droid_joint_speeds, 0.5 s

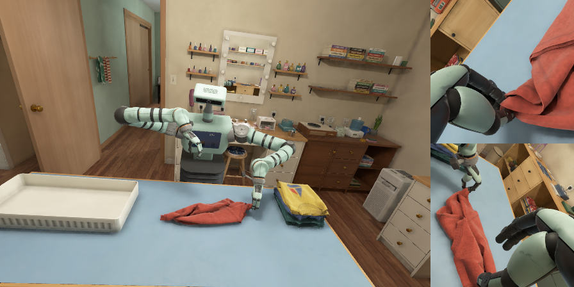R joints 113 75 -63 132 114 -76 68, 419 -72 1063, 5 4 -100, 71 70 7, 43, tips 12 12 104, 18 67 106, 3 67 105. L joints 70 78 -61 119 72 -71 81, 546 241 850, 2 0 -100, -99 12 -2, 0, tips 13 -39 102, 17 -48 105, 4 -45 103. Torso joints 160. Base. Camera 1281 -91 1514, -91 12 -41, 8 99 11

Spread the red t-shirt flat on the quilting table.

[0.00, 0.00, 0.00, 0.00, 0.00, 0.00, 0.00, 0.47, 0.000, 0.000, 0.000, 0.000, 0.000, 0.000, 0.000, 0.000, 0.000, 0.03, 0.02, 0.02, 0.02, 0.03, -0.02, -0.01, 1.00, 0.000, 0.000, 0.000, 0.000, 0.000, 0.000, 0.000, 0.000, 0.000, 0.000, 0.000, 0.000, 0.000]
